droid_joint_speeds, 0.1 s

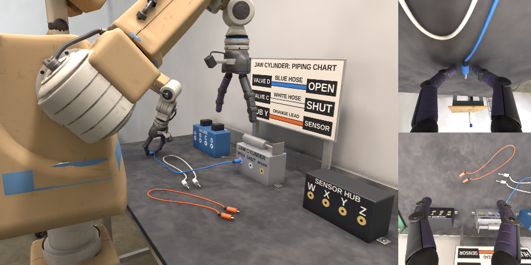R joints 135 -8 -114 66 -84 51 67, 404 -67 290, 0 0 -100, 0 100 0, 126, tips 0 -74 146, 0 74 147. L joints 104 38 -138 81 -74 3 149, 382 509 19, -14 41 -90, -95 -32 0, 28, tips 0 23 146, 0 -22 146. Torso joints 482. Base. Camera -28 -675 426, 46 85 -25, 88 -48 1

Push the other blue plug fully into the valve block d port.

[0.00, 0.00, 0.00, 0.00, 0.00, 0.00, 0.00, 0.00, 0.000, 0.000, 0.000, 0.000, 0.000, 0.000, -0.01, -0.02, 0.00, -0.04, 0.01, 0.01, -0.02, 0.77, 0.000, 0.000, 0.000, 0.000, 0.000, 0.000, 0.000, 0.000, 0.000, 0.00]
